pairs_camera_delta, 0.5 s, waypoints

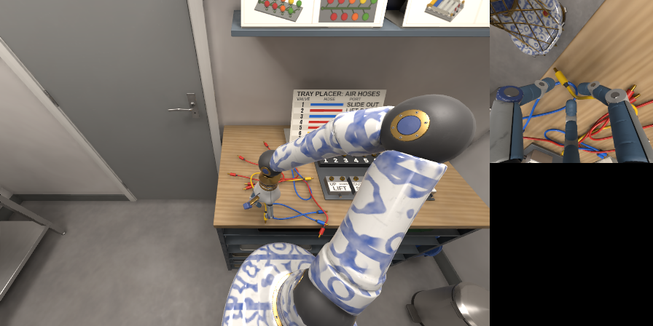R 74 162 738, 0 64 76, -21 -75 63, 34, tips 0 -36 147, 17 10 146, -17 9 146. Base. Head 0 50. Camera 734, 0 -64 -77

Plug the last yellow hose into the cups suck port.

position x=+4 y=+12 z=+11 rotation rx=+0.0 ry=+4.9 rz=+5.9 thumb thumb_x=+0 thumb_y=+0 thumb_z=+0 index index_x=+0 index_y=+0 index_z=+0 middle middle_x=+0 middle_y=+0 middle_z=+0 | base forward=+0 left=+0 turn_left=+0.0
